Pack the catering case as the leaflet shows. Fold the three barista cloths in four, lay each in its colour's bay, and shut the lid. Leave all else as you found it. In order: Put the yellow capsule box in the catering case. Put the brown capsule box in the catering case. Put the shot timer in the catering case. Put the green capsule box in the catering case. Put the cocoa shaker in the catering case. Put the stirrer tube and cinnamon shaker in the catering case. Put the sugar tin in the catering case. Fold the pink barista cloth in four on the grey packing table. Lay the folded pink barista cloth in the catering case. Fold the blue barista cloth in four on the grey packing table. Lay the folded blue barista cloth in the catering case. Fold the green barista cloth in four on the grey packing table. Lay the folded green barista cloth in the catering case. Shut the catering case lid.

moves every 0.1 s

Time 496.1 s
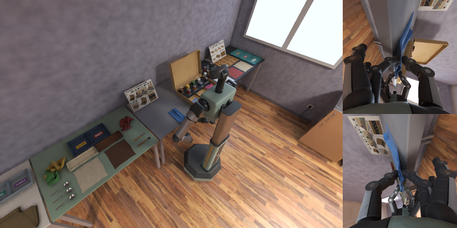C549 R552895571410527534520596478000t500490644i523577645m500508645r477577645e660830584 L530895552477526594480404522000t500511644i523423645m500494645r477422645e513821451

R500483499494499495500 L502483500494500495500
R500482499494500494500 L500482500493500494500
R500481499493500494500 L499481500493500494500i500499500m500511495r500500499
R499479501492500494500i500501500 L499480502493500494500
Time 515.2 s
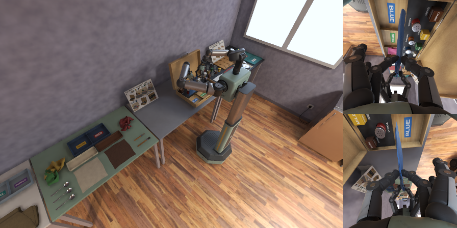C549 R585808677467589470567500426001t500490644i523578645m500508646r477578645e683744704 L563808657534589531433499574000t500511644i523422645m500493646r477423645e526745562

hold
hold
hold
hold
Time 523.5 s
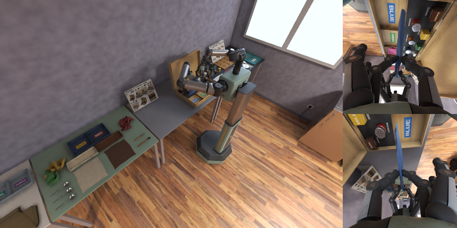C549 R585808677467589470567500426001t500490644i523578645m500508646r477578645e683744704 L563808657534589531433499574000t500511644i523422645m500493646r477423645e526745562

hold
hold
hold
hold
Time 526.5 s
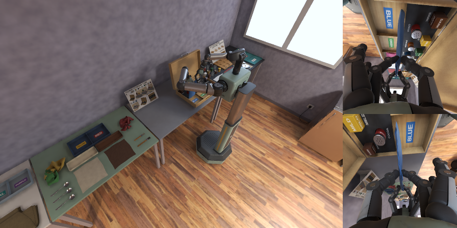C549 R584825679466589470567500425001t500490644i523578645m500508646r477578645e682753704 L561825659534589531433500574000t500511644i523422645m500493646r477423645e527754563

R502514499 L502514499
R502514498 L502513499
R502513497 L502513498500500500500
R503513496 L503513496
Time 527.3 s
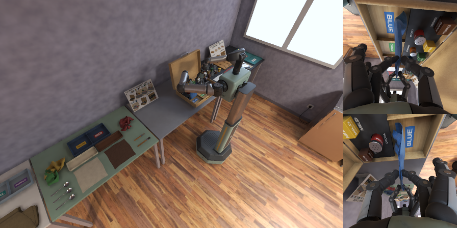C549 R586837676466589470567500425001t500490644i523578645m500508646r477578645e684760704 L564837657534589531433500574000t500511644i523422645m500493646r477423645e527760562

R507509493 L506510492
R507510493 L506510492
R507511492 L506509492
R508511491 L508510491m500513494
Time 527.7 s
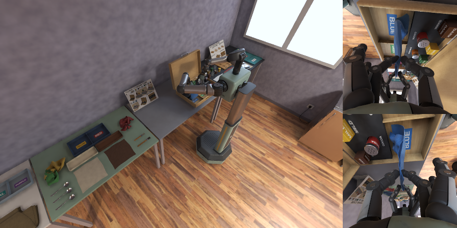C549 R589842674466589470566500425001t500490644i523578645m500508646r477578645e686763704 L566842654534589531433500574000t500511644i523422645m500493646r477423645e527763560

R509511489 L509511490
R509510489 L509511489
R509509489 L509511488
R509510488e502503500 L509510488e500503496
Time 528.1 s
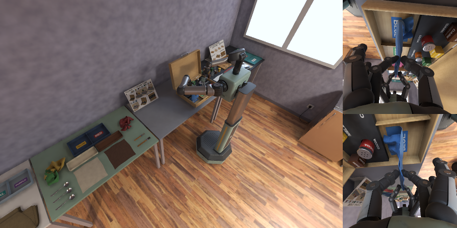C549 R593847669466589470567500425001t500490644i523578645m500508646r477578645e689766704 L570847649534589531433500574000t500511644i523422645m500493646r477423645e527766557

R509511488 L510510488
R509511489 L510510489
R510511488 L510512488
R511511488 L510512488
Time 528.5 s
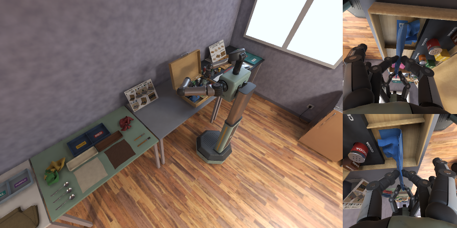C549 R597852664466589470566500425001t500490644i523578645m500508646r477578645e691768703 L574852645534589531433500574000t500511644i523422645m500493646r477423645e527768555

R512511487 L510511488
R511512488 L510511488
R511512488 L511512488
R511511488 L511512488
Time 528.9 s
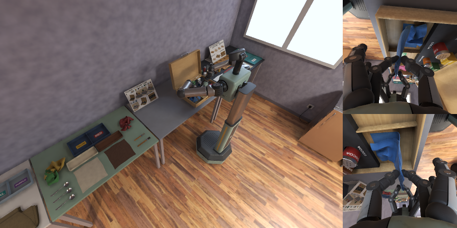C549 R601857659466589470567500425001t500490644i523578645m500508646r477578645e694772703 L579858640534589531433500574000t500511644i523422645m500493646r477423645e527771552

R511512488 L512511487
R510511489 L512510488
R510510490 L510510489
R509508490 L509509491
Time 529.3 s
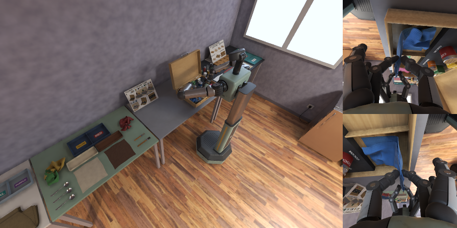C549 R606862655466589470566500425001t500490644i523578645m500508646r477578645e696775702 L583863635534589531433500574000t500511644i523422645m500493646r477423645e528774549

R506507492 L507506493
R504505495 L504503495
L502501497
R502500499
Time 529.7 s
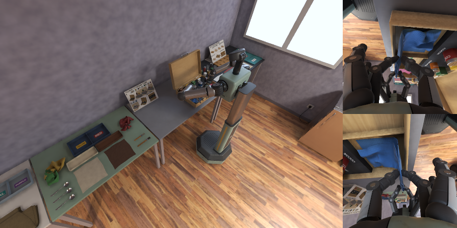C549 R607865653466589470566500425001t500490644i523578645m500509646r477578645e697776701 L585865633534589531433500574000t500511644i523422645m500493646r477423645e528776548

hold
hold
hold
hold
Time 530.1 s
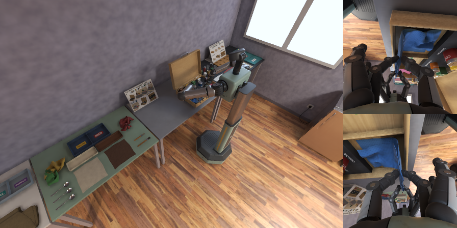C549 R608865653466589470567500425001t500490644i523578645m500509646r477578645e698776701 L585865633534589531433500574000t500511644i523422645m500493646r477423645e528776548

hold
hold
hold
hold
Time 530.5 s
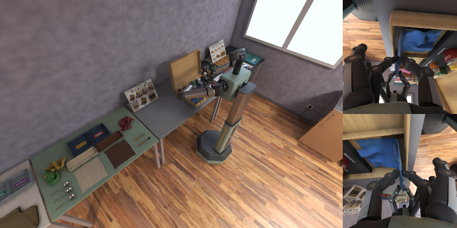C549 R608865653466589470567500425001t500490644i523578645m500509646r477578645e698776701 L585865633534589531433500574000t500511644i523422645m500493646r477423645e528776548

hold
hold
hold
hold
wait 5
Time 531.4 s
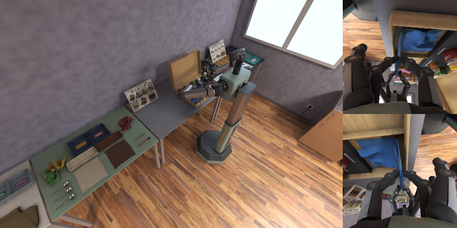C549 R608865653466589470567500425001t500490644i523578645m500509646r477578645e698776701 L585865633534589531433500574000t500511644i523422645m500493646r477423645e528776548

hold
hold
hold
hold
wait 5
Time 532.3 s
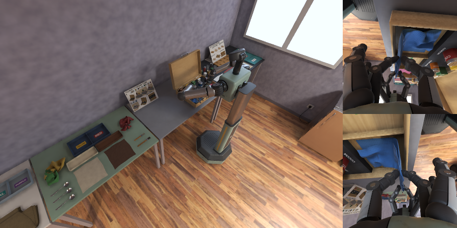C549 R608865653466589470567500425000t500490644i523578645m500509646r477578645e698776701 L585865633534589531433500574000t500511644i523422645m500493646r477423645e528776548

hold
hold
hold
hold
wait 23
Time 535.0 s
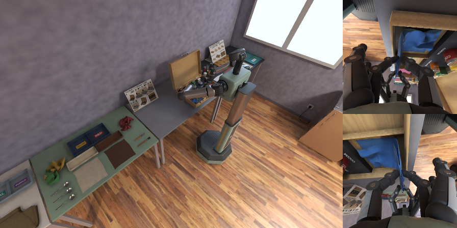C549 R608865653466589470567500425000t500490644i523578645m500509646r477578645e698776701 L585865633534589531433500574000t500511644i523422645m500493646r477423645e528776548

hold
hold
hold
hold
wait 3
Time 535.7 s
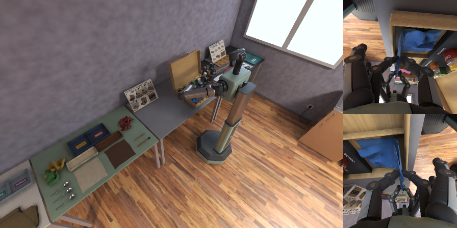C549 R608865653466589470567500425000t500490644i523578645m500509646r477578645e698776701 L585865633534589531433500574000t500511644i523422645m500493646r477423645e528776548

hold
hold
hold
hold
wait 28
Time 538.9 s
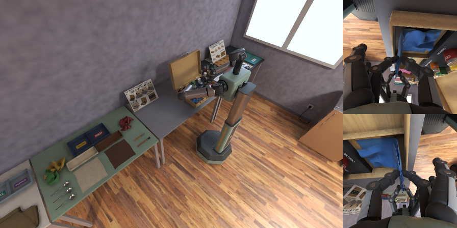C549 R608865653466589470567500425000t500490644i523578645m500509646r477578645e698776701 L585865633534589531433500574000t500511644i523422645m500493646r477423645e528776548

hold
hold
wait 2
R499502500 L499502500
R498506502 L497505501
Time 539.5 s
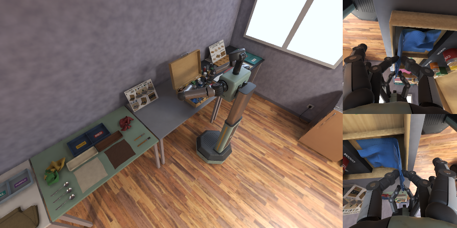C549 R607865653466589470567500425000t500490644i523578645m500509646r477578645e697777701 L585865633534589531433500574000t500511644i523422645m500493646r477423645e528776548

R497509505500500499500 L496509504499500499500
R496511506499500499500 L495511506
R496512507499500499500 L495512508499500499500
R495511508499500499500 L495511508499500499500
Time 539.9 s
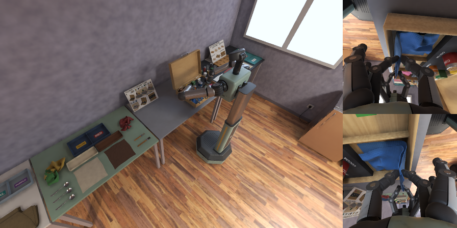C549 R605870655467589469567498425000t500490644i523578645m500509646r477578645e695779701 L583870636535589529433502574000t500511644i523422645m500493646r477423645e529778551

R494510507499500499500 L494510507498500499500
R493510507498500498500 L493509507498500499500
R493509508497500498500 L493509508498500498500
R492509509497500498500 L493510509497500497500
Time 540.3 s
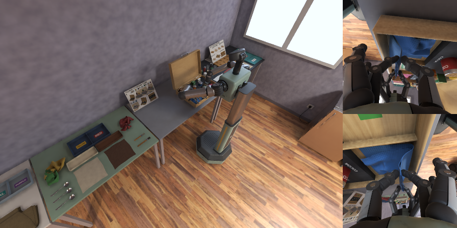C549 R602875659470589466567494426000t500490644i523578645m500509646r477578645e691780700 L580875639537589527433506574000t500511644i523422645m500493646r477423645e530780555

R491509510497500497500 L492510509497500497500
R491508509497500497500 L492510510497500498500
R491507509498500497500 L492510509497500498500
R491507509498500497500 L492509509497500497500
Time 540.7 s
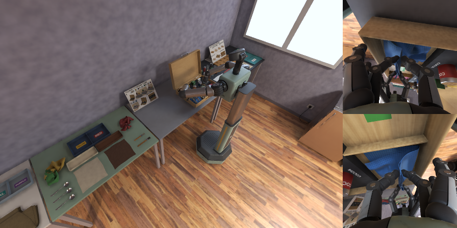C549 R598879663474589462566488426000t500490644i523578645m500509646r477578645e684782698 L576879644541588522434512574000t500511644i523422645m500493646r477423645e533781562

R492507509497500498500 L493507510497500497500
R493507510497500498500 L492506510496500498500
R493507510497500497500 L491506511496500498500
R492505509497500497500 L492505511497500498500
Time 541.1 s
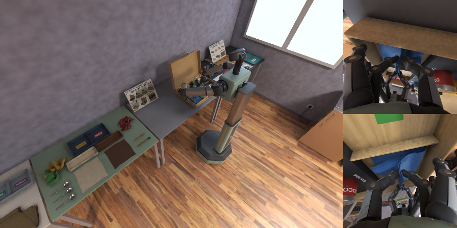C549 R594882668477588457566481427000t500491644i523578645m500509646r477578645e676783696 L572883648545587517435519573000t500510644i523422645m500493646r477423645e536782570

R492505509497500497500 L493504509497500497500
R492504509497500497500 L493504508497500497500
R493504509497500497500 L493505508497500498500
R493504509497500497500 L493504508497500498500
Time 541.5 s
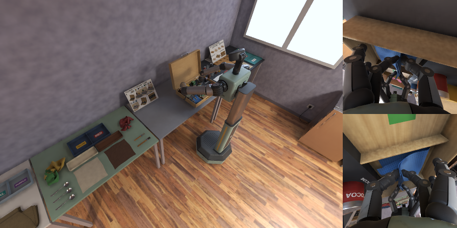C549 R590885672482586453565474428000t500491644i523578645m500509646r477578645e667783693 L568885652549586513436526572000t500510644i523422645m500493646r477423645e540783579

R493504508498500498500 L494503507497500498500
R494502506498501498500 L495502506498500498500
R496501505 L497500504499499499500
R498500503499500499500 L498499502499499499500
